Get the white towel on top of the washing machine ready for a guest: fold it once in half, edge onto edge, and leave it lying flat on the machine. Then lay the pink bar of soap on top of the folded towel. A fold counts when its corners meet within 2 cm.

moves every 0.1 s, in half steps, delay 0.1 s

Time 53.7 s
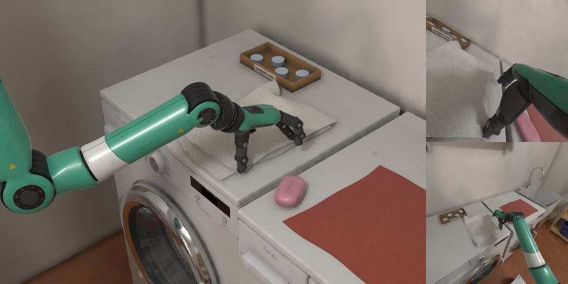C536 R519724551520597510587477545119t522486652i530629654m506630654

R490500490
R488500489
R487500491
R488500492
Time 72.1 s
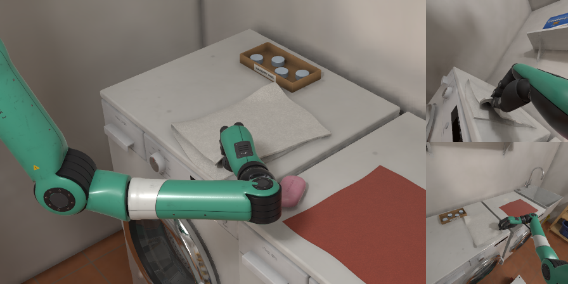C536 R498720543491571570491430570000t524547655i532562655m506562653

hold
R499500499
hold
R500502500
R500508503
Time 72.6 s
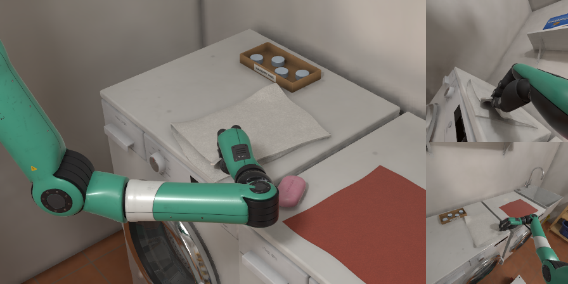C536 R497721543491571570491430570000t524547655i532562655m506562653

R499514507
R497518509
R497518509
R500516506
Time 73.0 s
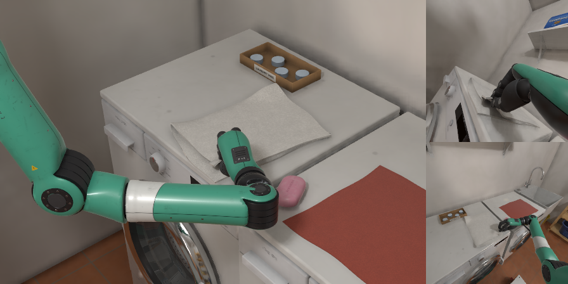C536 R496724544490571570491429570000t524547655i532562655m506562653

R500514503
R500508503m500493497
hold
hold
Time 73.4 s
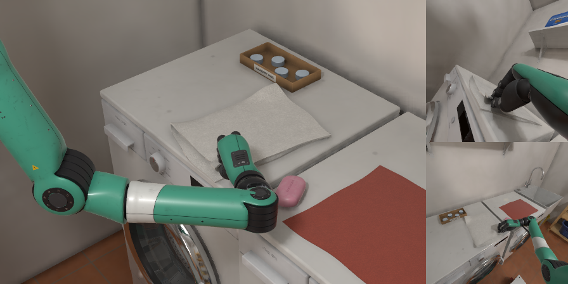C536 R496726545491571570491429570000t523547655i532562655m506562653

hold
R500496506i497480491
R499490510t501527490i497485494m501496498
R499488513t500510496i499502500m500504501
R502486513t499504499i500503500
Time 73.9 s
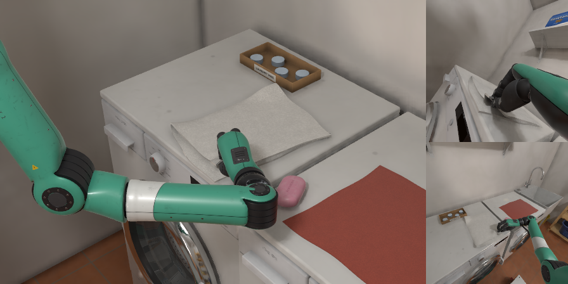C536 R496725546491571570491430570000t522547654i529563655m506562653

R506486505t500497499i501508499m500509501
R508486497t501500499i500502498m500505501
R511486491497500500500t501494499i500507498m500509501
R514486488493500499500t500497500i500503500m500503501
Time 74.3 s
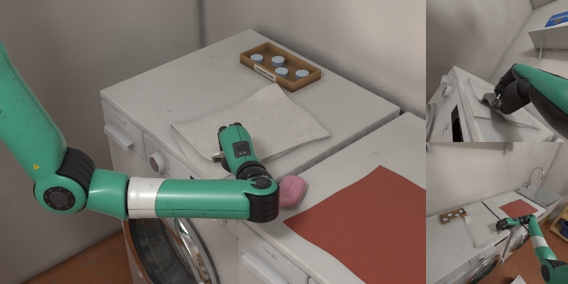C536 R498722547491571569491430571003t521547653i530570654m506570654

R515486487486498498500t500492500i500507501m500506500
R517484488479496496500t500496500i500503501m500502500
R515478492473494497500t500492500i500507500m500507499
R514474494472492495500t500498500i500501500m500502500
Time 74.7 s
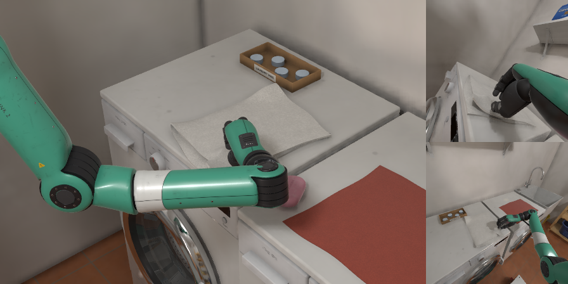C536 R501719544491580559488440579017t521540653i530577655m506576655

R511468497470488494500t500494500i500506500m500506500
R507466501467486494500t500497500i500502500m500503500
R509468503469486493500t500492500i500507500m500508500
R509472503473488494500t500489500i500511500m500511500
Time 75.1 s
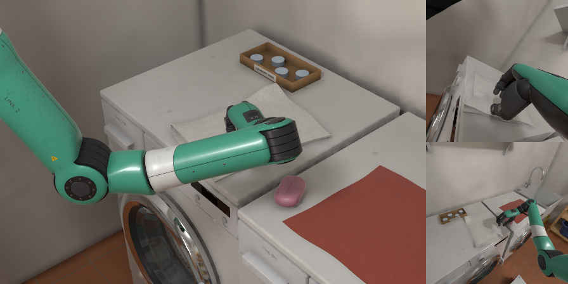C536 R503713543491592538478461589028t521534653i530582655m506582654

R506482503484494496500t500485500i500516500m500515500
Rt500483500i500517500m500516500
Rt500482500i500517500m500517500
R501500499500500500500t500485500i500514500m500515500
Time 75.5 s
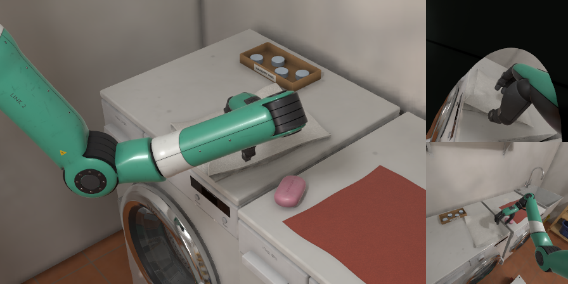C536 R504710543492596528474471592065t521515653i530601655m506601655

Rm500509500
R500500500
R501500501
R507500504500504500500t500498500i500501500m500501500
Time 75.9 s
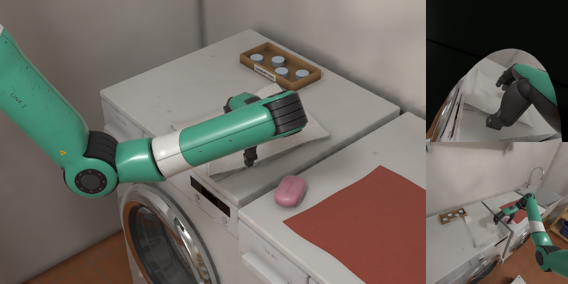C536 R504710543492596528474471592089t521504653i530612655m506613655

R514500508499510501500t500498500i500503500m500502500
R525498515497516500500t500498500m500503500
R533498520499520499500t501498500i500503500
R542498523499526499500t501497500i500503500m500503500
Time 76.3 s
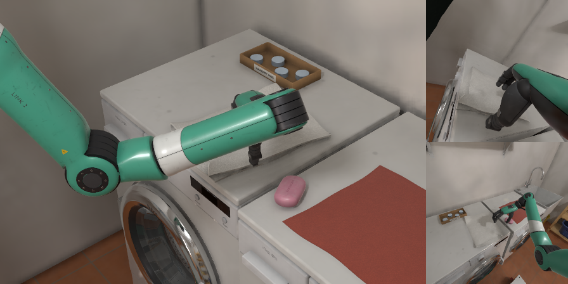C536 R509710545494596527482472594094t521501653i530615655m506615655

R549498527499530499500t500497500
R551498531499530499500t500496500i500503500m500504500
R552500532499530499500
R552500532500530497500t500497500i500504500m500504500
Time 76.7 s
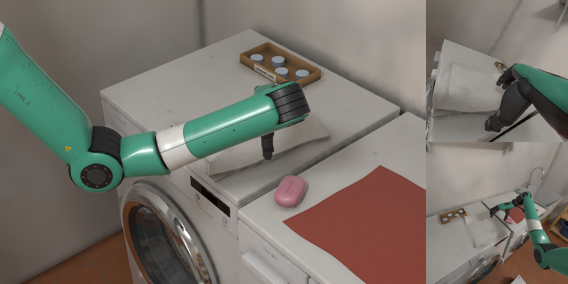C536 R520710551499596527503473596102t521497653i530619655m506619655

R553498534500532497500t500498500
R553498534499532499500t500496500i500504500m500504500
R554500536499530499500
R554504539499530499500t500497500i500502500m500503500
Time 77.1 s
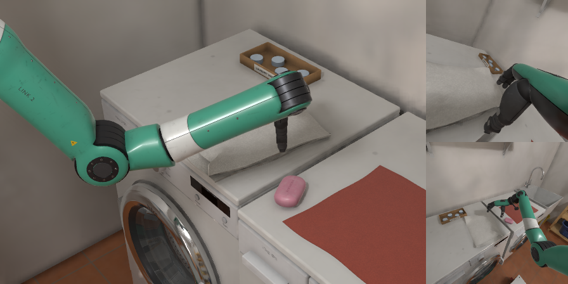C536 R532710558505597525526475593111t521492653i530624655m506623655

R557506542500532497500t500498500i500502500m500503500
R557508542500532497500
R555510543499530499500t500498500i499502500m500502500
R557508545499532499500
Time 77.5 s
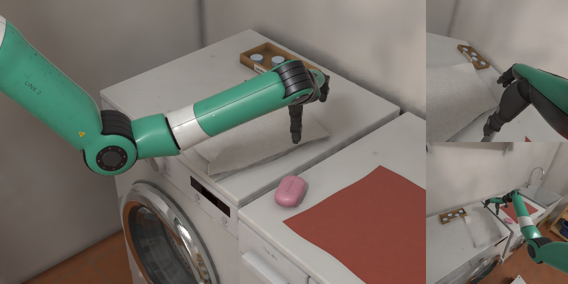C536 R545711567510597522547476585117t521490653i530627655m506626655

R558508546499532499500t500498500i500502500m500502500
R558512546499530499500
R557516548497530497500t500498500i500502499m500502500
R554514545498528496500m500502500
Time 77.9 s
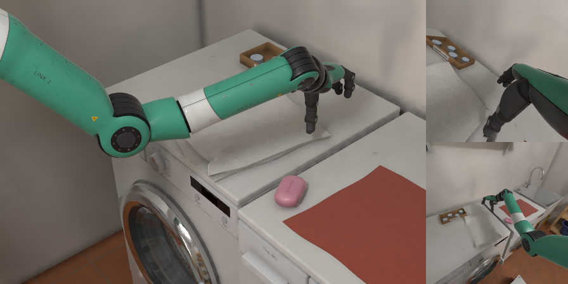C536 R558714577513598518566478572119t521488652i530628654m506628655

R549510541500524497500i500501500
R538508530500520497500i500501500
R525504520500514497500
R512502511
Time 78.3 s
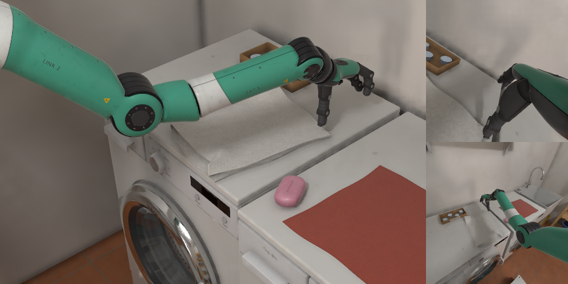C536 R568717585516598514577478560119t521486652i530630653m505630655

hold
hold
hold
R501516499
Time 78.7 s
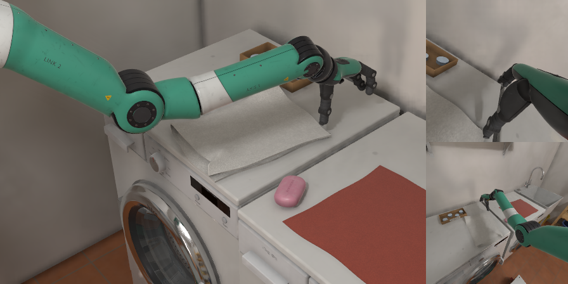C536 R569717586517597514577477559119t521487652i530630654m505630655

R501528496
R501530496
R503524497
R501520499
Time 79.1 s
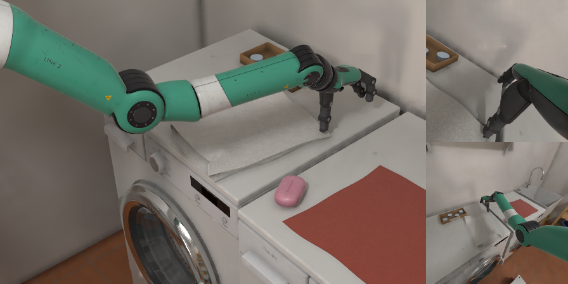C536 R569722585517597514577478559119t521486652i530630654m505630655

R500516500
hold
hold
hold
